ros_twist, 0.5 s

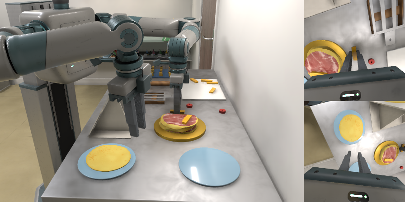R 595 -318 131, 0 14 -99, 0 99 14, 28. L 559 53 14, 0 0 -100, -28 96 0, 18. Camera 913 -831 478, -43 81 -41, 89 46 -2

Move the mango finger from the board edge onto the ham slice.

right_twist: {linear: {x: 0.000, y: 0.000, z: 0.000}, angular: {x: 0.00, y: 0.00, z: 0.00}}
right_gripper: {position: 0.028}
left_twist: {linear: {x: 0.002, y: -0.002, z: 0.105}, angular: {x: 0.00, y: 0.00, z: 0.00}}
left_gripper: {position: 0.014}
